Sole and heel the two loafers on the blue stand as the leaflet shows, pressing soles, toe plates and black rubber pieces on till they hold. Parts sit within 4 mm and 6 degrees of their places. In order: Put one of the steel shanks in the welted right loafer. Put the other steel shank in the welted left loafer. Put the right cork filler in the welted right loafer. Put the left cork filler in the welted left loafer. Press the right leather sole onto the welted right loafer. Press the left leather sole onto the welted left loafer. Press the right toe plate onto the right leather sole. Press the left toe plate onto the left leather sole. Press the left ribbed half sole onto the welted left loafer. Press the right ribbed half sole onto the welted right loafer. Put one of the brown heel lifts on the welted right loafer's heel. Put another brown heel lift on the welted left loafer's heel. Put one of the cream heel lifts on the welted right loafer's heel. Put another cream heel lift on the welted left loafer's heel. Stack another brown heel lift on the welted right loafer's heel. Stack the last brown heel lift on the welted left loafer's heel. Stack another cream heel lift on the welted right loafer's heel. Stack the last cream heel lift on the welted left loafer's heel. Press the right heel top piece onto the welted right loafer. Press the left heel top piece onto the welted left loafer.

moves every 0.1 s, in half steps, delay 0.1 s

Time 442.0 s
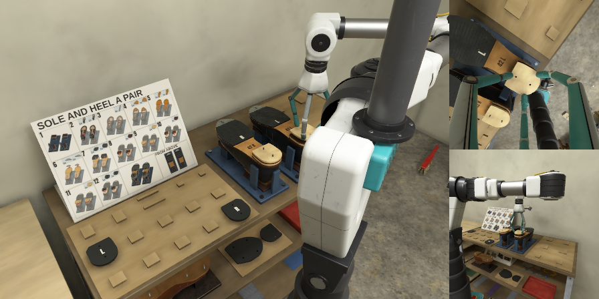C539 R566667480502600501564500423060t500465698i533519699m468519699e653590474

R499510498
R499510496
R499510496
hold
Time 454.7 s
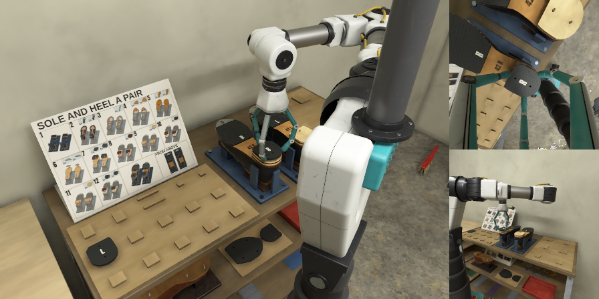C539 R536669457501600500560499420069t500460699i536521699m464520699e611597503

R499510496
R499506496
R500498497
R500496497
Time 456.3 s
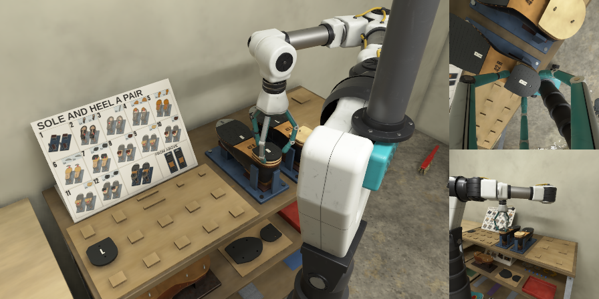C539 R536670457501600500560499420077t500456699i539523699m461522699e611598503

hold
Rm497502500
hold
R499496496
hold
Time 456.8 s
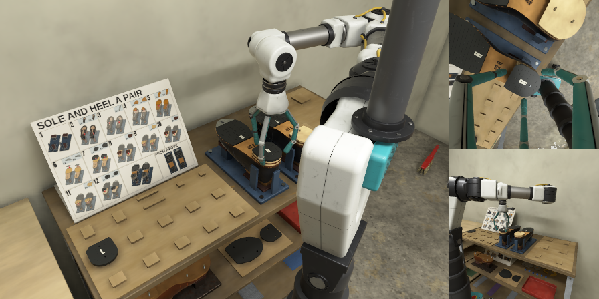C539 R536670457501600500560499420089t500449699i544525699m456525699e611598503

hold
hold
R487478490500498500500
R471458479500492500500
R438444462500478500500
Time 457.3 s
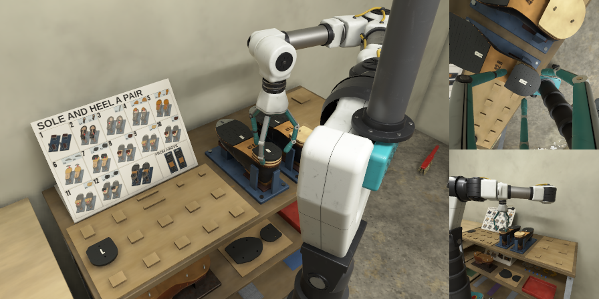C539 R535668457501600500560499420089t500449699i544525699m456525699e607597504

R410446443500464500500
R385458430500450500500
R374474423500440500500e310504504
R372492420500434500500e319504489
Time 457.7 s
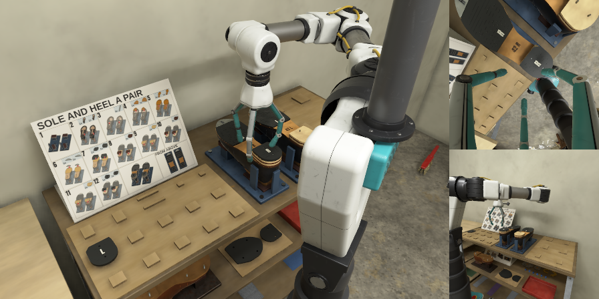C539 R522660449501600500574499432089t500449699i544525699m456525699e586598508

R374506420501430502500
R378520422500428503500
R382526427500426503500
R386530429500426503500
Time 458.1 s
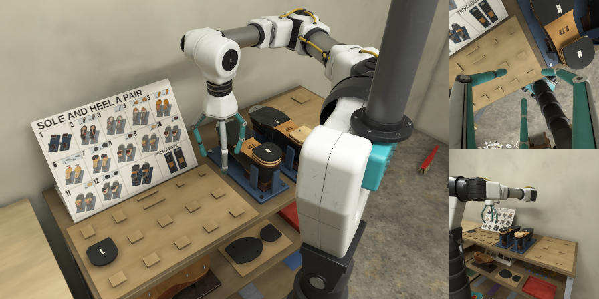C539 R497661435502600500596499473089t500449699i544525699m456525699e547600502

R387532431500426503500
R387532431500426503500
R387532431500426503500
R386532429500426503500
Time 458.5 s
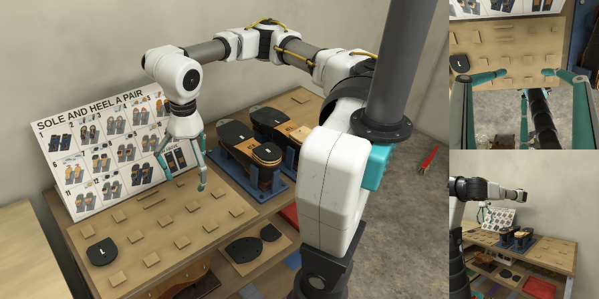C539 R480666425501600500599499512089t500449699i544525699m456525699e531603494

R385534427500426503500
R382534427500426503500
R378536425500428503500
R377536426500432503500
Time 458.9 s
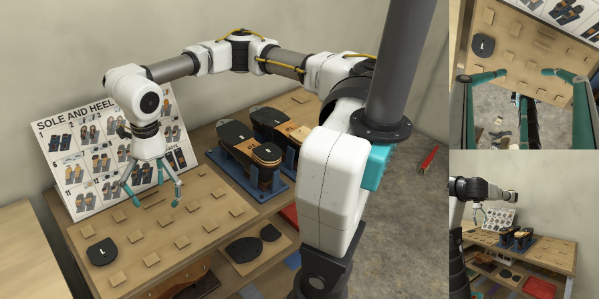C539 R457673411501600500581499558089t500449699i544525699m456525699e510605477

R378538425500438503500
R387536431500446503500
R401536438500456503500
R423540454501470504500
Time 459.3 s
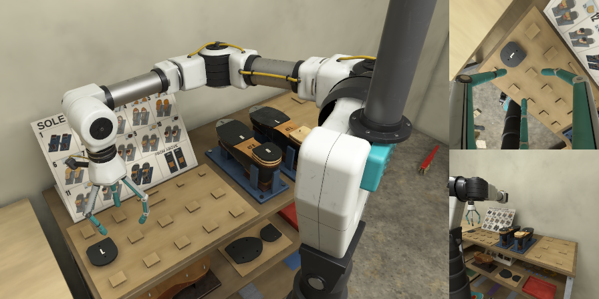C539 R438679400501600500558499582089t500449699i544525699m456525699e500607463

R444540468501484504500
R470530481
R487516490500498503500
hold
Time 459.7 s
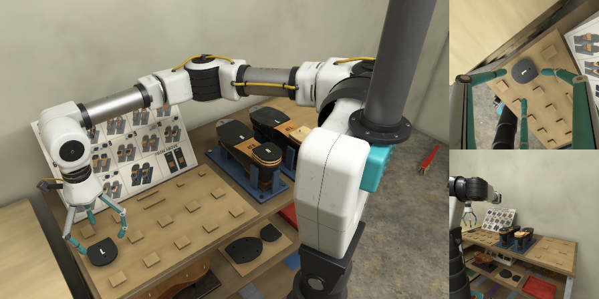C539 R427686394500600501546499589089t500449699i544525699m456525699e494609451

hold
hold
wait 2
R502498499
hold
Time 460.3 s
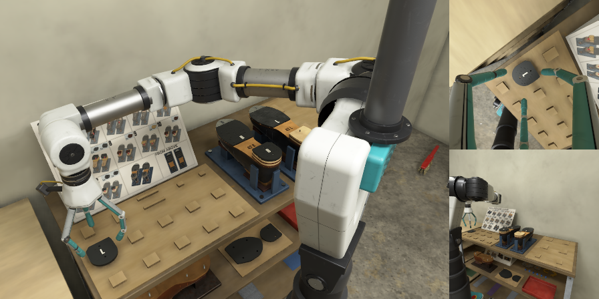C539 R426687393499600501546500589089t500449699i544525699m456525699e494610451

R502498499
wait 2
R502520499
R502542499
R502562499
R500564497
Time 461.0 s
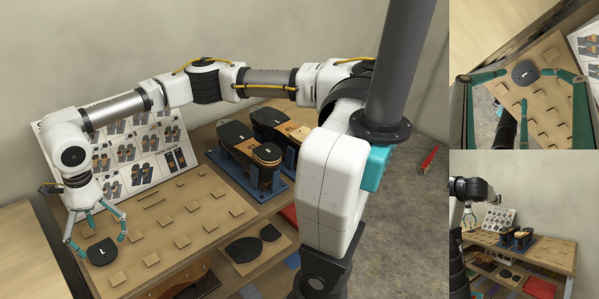C539 R426690394500600501546500589089t500449699i544525699m456525699e494611451

R502556496
R500542497
R500526497
R500512497
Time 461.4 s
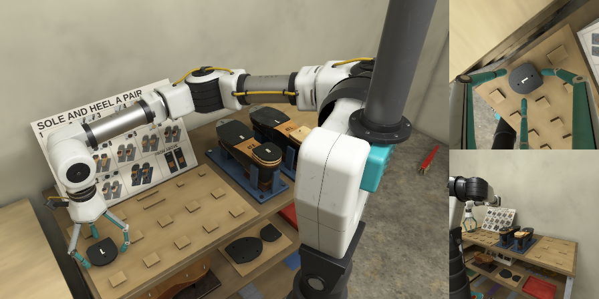C539 R426700394500600501546500589089t500449699i544525699m456525699e495616450

hold
hold
hold
Rt500505500i496497500m504497500
hold
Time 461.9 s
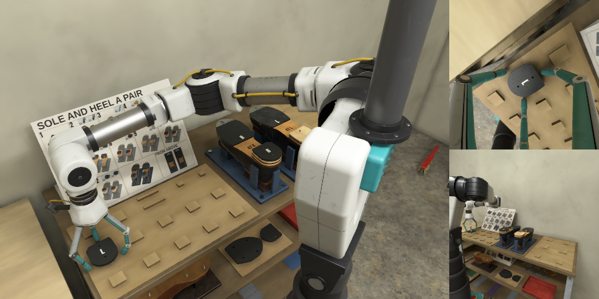C539 R426702393499600501546500589087t500450699i543525699m457525699e495617450

Rt500505500i496498500m504498500
Rt500505500i496498500m504498500
Ri496498500m504498500
Rt500505500i496498500m504498500
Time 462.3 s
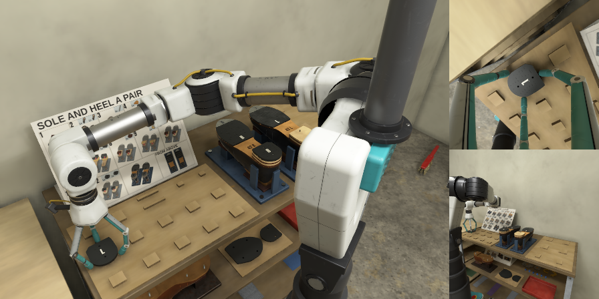C539 R426702393499600501546500589073t500457699i537522699m463521699e495617450

Rt500500501i496498500m504498500
Rt500503500i496498500m505497500
Rt500510499i487492498m513492498
Rt500518496i479488495m522488495
Rt500519496i476487494m524486494
Ri477487495
Rt500516497i477486495
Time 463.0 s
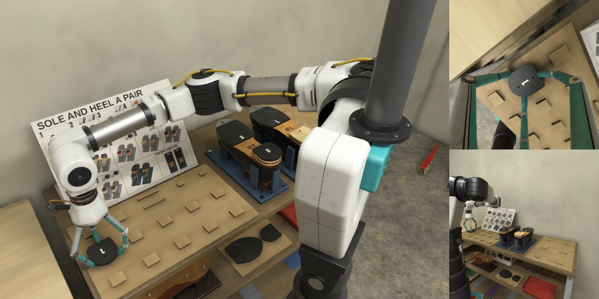C539 R426702394499600501546500589069t500460699i536521699m464521699e495617450

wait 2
R510476503
R523450510
R545426526
R568416541
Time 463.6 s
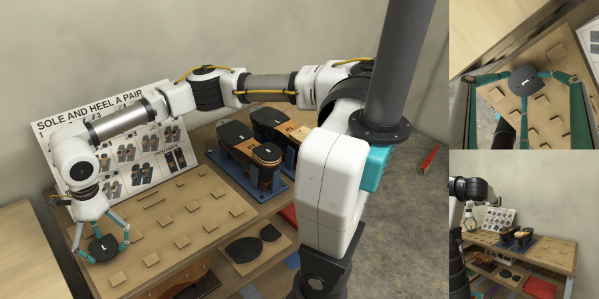C539 R429695395499600501546500589069t500460699i536521699m464521699e496614454

R585414550
R594414556
R601418558
R606426562500498497500
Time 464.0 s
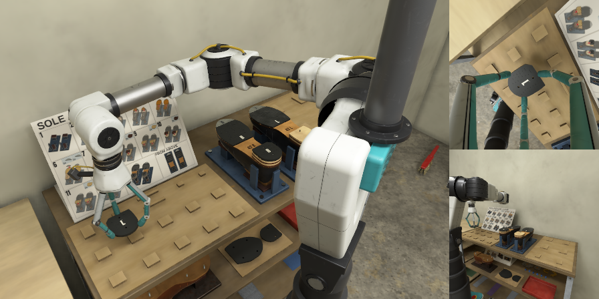C539 R442683404498600501546500589069t500460699i536521699m464521699e503608467

R610436563
R613446567i476488495m523485494
R617456568
R618464570
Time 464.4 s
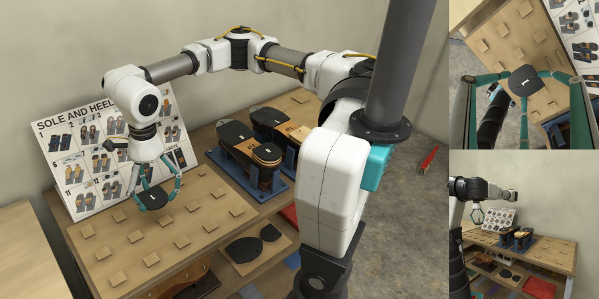C539 R464671417498600501545500589069t500460699i535521699m464521699e520602486

R620472569
R620476569503500498500
R621478570
R621478570
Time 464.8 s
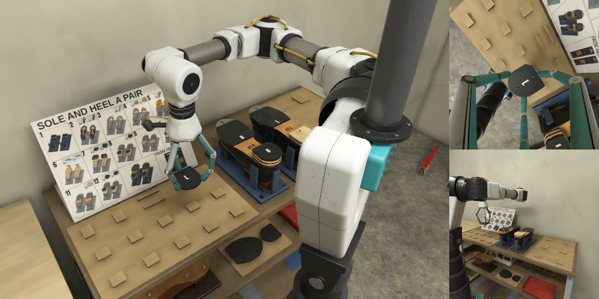C539 R482667428498600501545500589069t500460699i535521699m464521699e534601496

R621478570i478486495e647484552
R621480570500498497500e659482544
R621480568
R621480568
